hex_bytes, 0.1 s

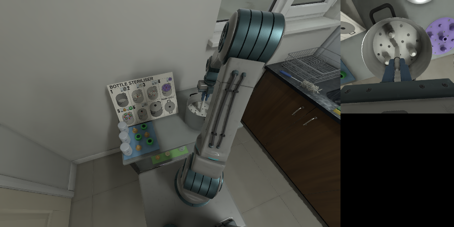R 205 563 547, -2 100 -1, 100 2 6, 11. Base. Head -18 52. Camera 781, 0 79 61, 100 0 0

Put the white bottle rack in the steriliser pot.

7FC7FA8E17F180F7FDFFF800800800800800
